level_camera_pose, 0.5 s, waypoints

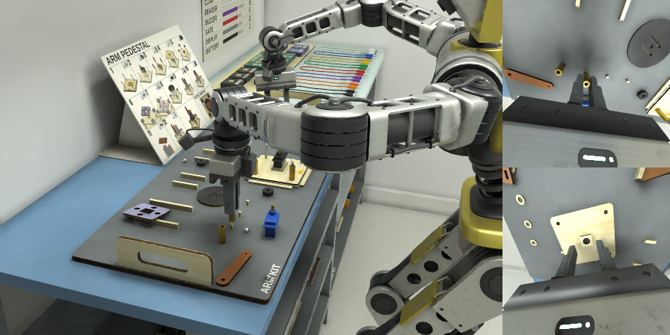R 83 525 1429, 12 99 -1, -99 12 2, 37. L -33 522 893, 0 100 1, 31 -1 95, 11. Base. Camera 588, 0 44 90, 100 -1 0
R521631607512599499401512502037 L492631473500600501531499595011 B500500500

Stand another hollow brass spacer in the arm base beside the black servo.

L497619495500600500531500595000
